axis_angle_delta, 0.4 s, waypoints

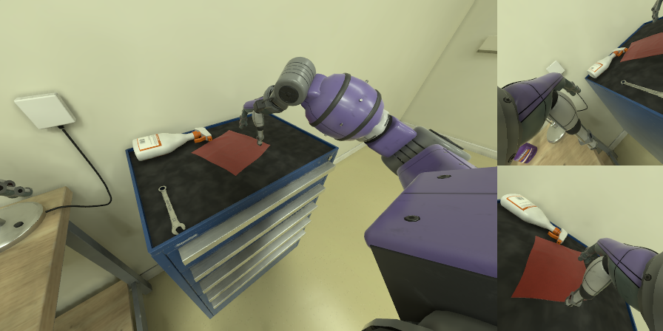R 538 -328 107, 17 0 -99, 98 -5 17, 84, tips 15 -2 125, 24 96 127, 6 99 125, -10 41 67. L 449 170 157, 25 -8 -97, -92 30 -26, 96, tips 15 13 123, 24 -104 125, 7 -106 125, -10 -40 66. Camera 153 -49 371, 63 -44 -65, -57 -82 0

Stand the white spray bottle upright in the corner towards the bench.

right position: 5.7 3.9 0.0; rotation: -0.95 -0.31 -0.09 0.1; gripper: 5.3; thumb: 0.0 1.7 0.0; index: 0.0 -1.5 -0.1; middle: 0.1 -1.9 0.0; ring: 0.0 -0.1 0.0
left position: 0.0 0.0 0.0; thumb: 0.0 -0.1 0.0; index: 0.0 -0.2 -0.1; middle: 0.0 0.0 0.0; ring: 0.0 0.0 0.0
